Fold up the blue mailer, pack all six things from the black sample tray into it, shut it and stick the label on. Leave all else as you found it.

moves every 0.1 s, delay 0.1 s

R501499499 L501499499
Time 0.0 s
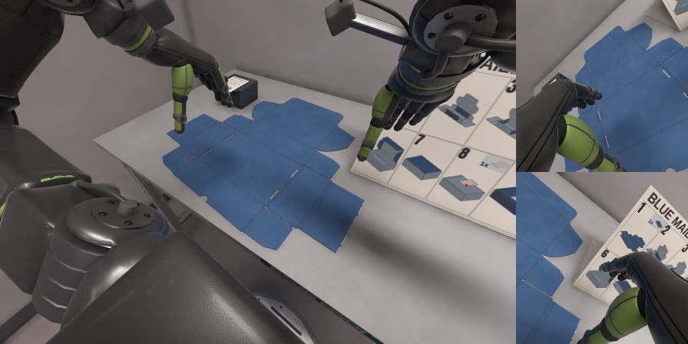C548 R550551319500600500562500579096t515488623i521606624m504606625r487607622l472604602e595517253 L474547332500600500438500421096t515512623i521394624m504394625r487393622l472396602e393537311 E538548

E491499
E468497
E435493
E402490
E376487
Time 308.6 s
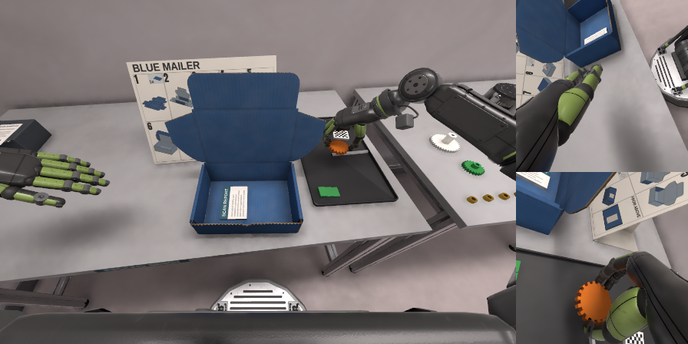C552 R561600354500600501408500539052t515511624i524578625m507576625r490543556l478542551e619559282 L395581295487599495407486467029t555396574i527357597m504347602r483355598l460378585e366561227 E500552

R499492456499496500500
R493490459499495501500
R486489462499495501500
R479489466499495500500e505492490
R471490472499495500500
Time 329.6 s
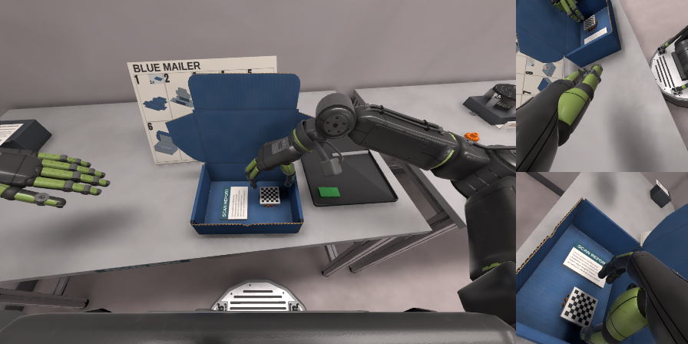C552 R508598321500600500400500504072t515503625i524590625m506590625r490540566l479539560e602564299 L395581295487599495407486467029t555396574i527357597m504347602r483355598l460378585e366561227 E500552

R544488499500514500500
R547495499500514500500e534491463
R546497500500514500500
R545497501499515500500
R545499503499515500500
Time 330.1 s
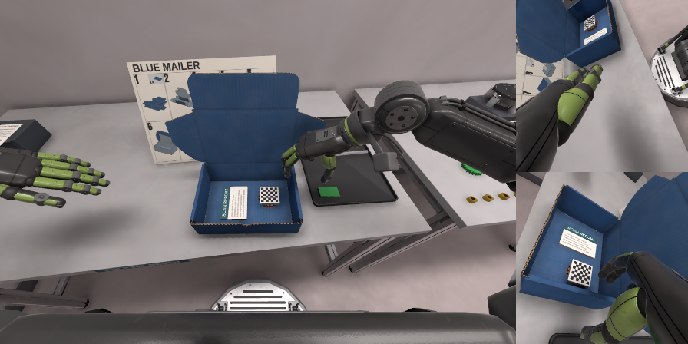C552 R530591321500600501404500529072t515503625i524590625m506590625r490540566l479539560e619558282 L395581295487599495407486467029t555396574i527357597m504347602r483355598l460378585e366561227 E500552

R545501505500516500500
R544503508500516499500
R541505512500516499500
R536506515500517500500
R530506517500517500500
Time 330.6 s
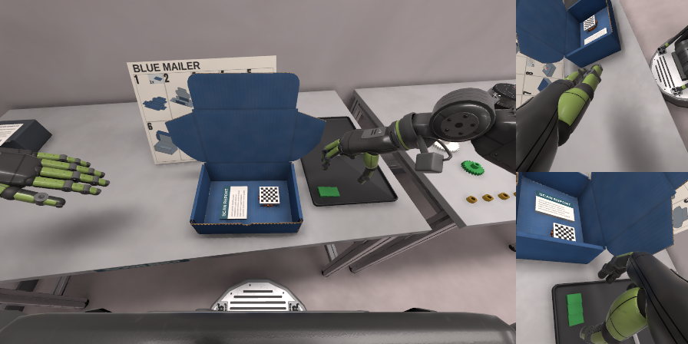C552 R554592325500600500417500556072t515503625i524590625m506590625r490540566l479539560e629555262 L394581295487599495407486467029t555396574i527357597m504347602r483355598l460378585e365561227 E500552

R523506521500517500500
R517506528500517499500
R512506534500516499500
R509506539500516500500e492503523
R506506540500517500500
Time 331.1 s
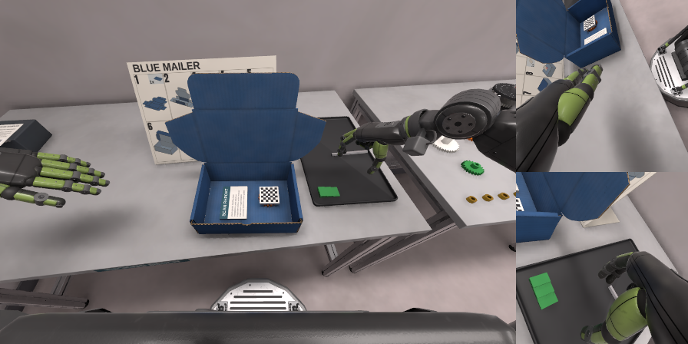C552 R566596338500600500440500580072t515503625i524590625m506590625r490540566l479539560e629556262 L395581295487599495407486467029t555396574i527357597m504347602r483355598l460378585e365561227 E500552

R503505540501517500500
R499506541501516499500
R494505543501516499500
R490506545501516500500
R486507545501515500500e473504538
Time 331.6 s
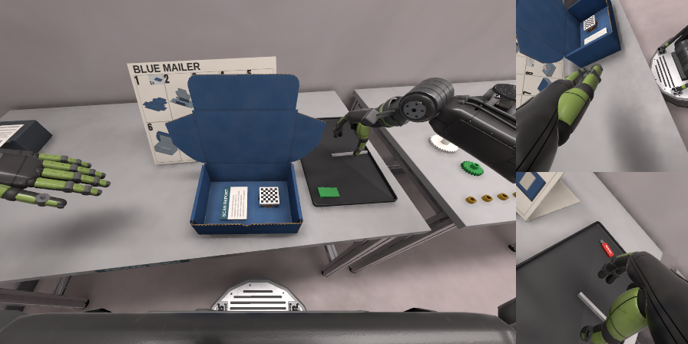C552 R566600361500600499467500594072t515503625i524590625m506590625r490540566l479539560e621560278 L394582295487599495407486467029t555396574i527357597m504347602r483355598l460378585e366561227 E500552

R483508544500514499500
R482508545501515499500
R483508546501514500500
R484508545501512500500
R486508543501511499500
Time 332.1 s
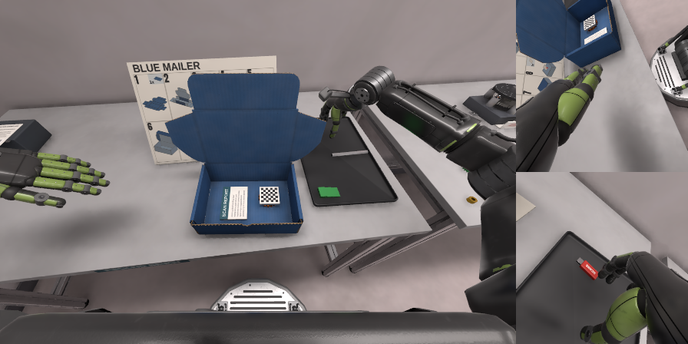C552 R558604385500600499494501600072t515503625i524590625m506590625r490540566l479539560e603562298 L395581295487599495407486467029t555396574i527357597m504347602r483355598l460378585e366561227 E500552

R488510538502510499500
R491513529502508500500
R497517513
R501516501501501500500
R502509498
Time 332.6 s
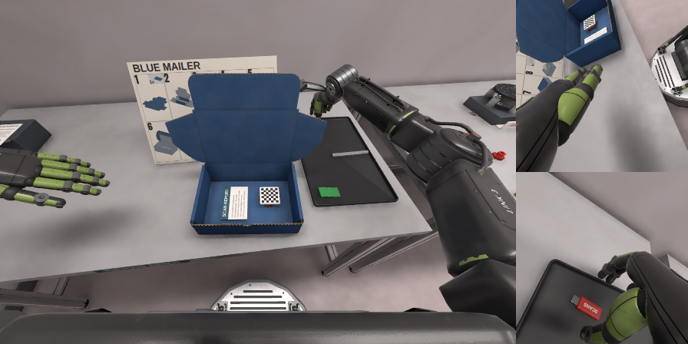C552 R553612403500600500510500599072t515503625i524590625m506590625r490540566l479539560e585565309 L395582295487599495407486467029t555396574i527357597m504347602r483355598l460378585e366561226 E500552

hold
hold
hold
hold
Rt500508500i500490500m500490500
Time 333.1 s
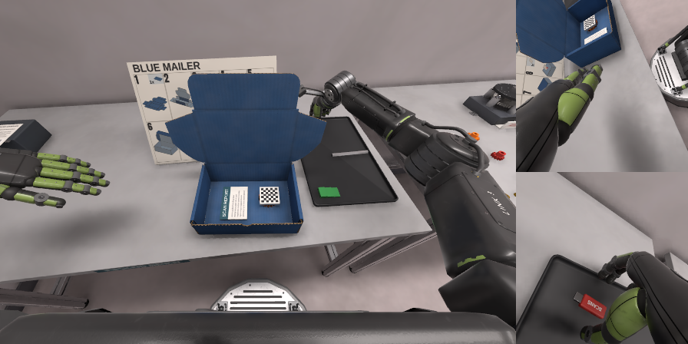C552 R553614403500600500510500599072t515503625i524590625m506590625r490540566l479539560e585566309 L395581295487599495407486467029t555396574i527357597m504347602r483355598l460378585e366561227 E500552

Rt500511500i500488500m500488500
Rt500510500i500488500m500488500
Rt500510500m500493500
Rt500509500i500495500m500495500
Rt500503500i500495500m500496500
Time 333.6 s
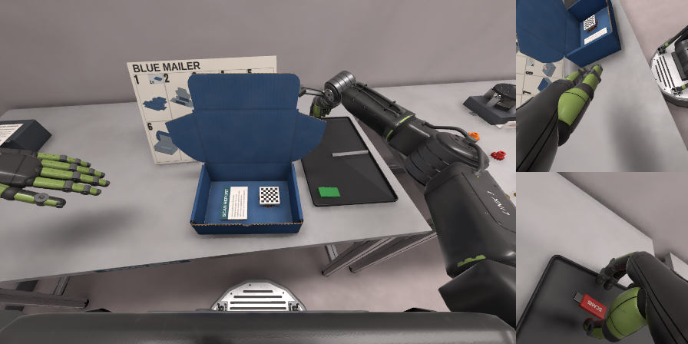C552 R553614403500600500510500599045t515516625i523577625m506576625r490540566l479539560e585566309 L395581295487599495407486467029t555396574i527357597m504347602r483355598l460378585e366561227 E500552

Rt500503500m500497500
Rt500503500m500498500
Rt500502500
hold
hold
